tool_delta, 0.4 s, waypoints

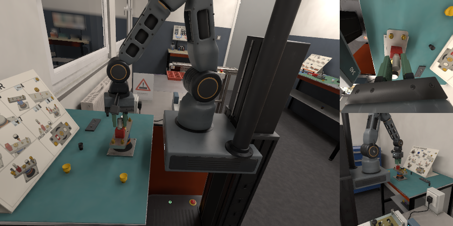R -148 332 570, 0 100 0, -95 0 -31, 24. Base. Camera 480, 4 44 90, 99 -10 0

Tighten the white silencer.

R499500500500500455476 B500500500
